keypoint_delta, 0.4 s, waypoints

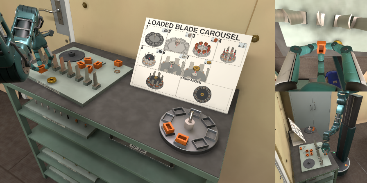R -404 448 772, 0 100 1, 52 1 -85, 27, tips 0 -21 152, 20 12 151, -18 11 152. Base. Camera 523, 2 59 80, 100 -4 0

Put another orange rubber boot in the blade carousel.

R561467471512500487491499510t500512495i485491493m515492493 B500500500
